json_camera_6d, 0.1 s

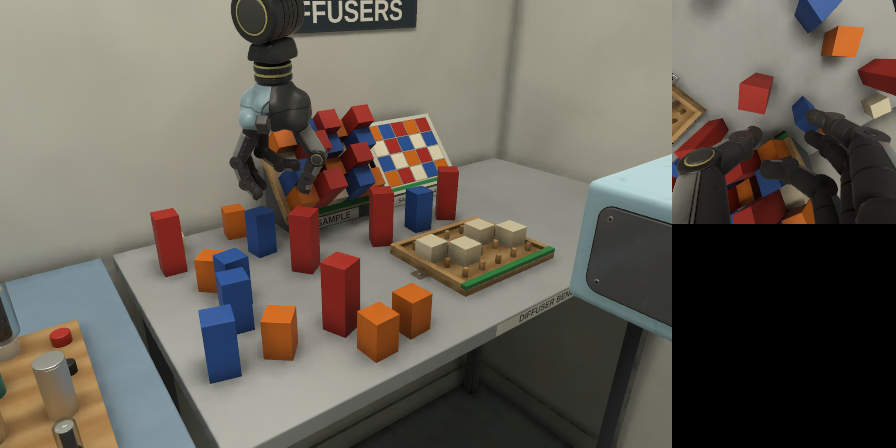R -96 -76 868, 1 85 53, -99 -7 14, 56, tips 0 -41 176, 30 37 178, 0 38 178, -30 -17 149. Base. Camera 1286, -2 -92 -40
{"arm": {"position": [-0.096, -0.076, 0.868], "rotation": [-0.154, 0.521, -0.840, -0.988, -0.071, 0.138], "gripper": 0.056, "thumb": [0.000, -0.041, 0.176], "index": [0.030, 0.037, 0.178], "middle": [0.000, 0.038, 0.178], "ring": [-0.030, -0.017, 0.149]}, "base": [0.000, 0.000, 0.000]}

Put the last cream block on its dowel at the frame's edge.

{"arm": {"position": [-0.149, -0.078, 0.876], "rotation": [0.018, 0.522, -0.853, -1.000, -0.001, -0.021], "gripper": 0.056, "thumb": [0.000, -0.041, 0.176], "index": [0.030, 0.036, 0.178], "middle": [0.000, 0.038, 0.178], "ring": [-0.030, -0.018, 0.149]}, "base": [0.000, 0.000, 0.000]}
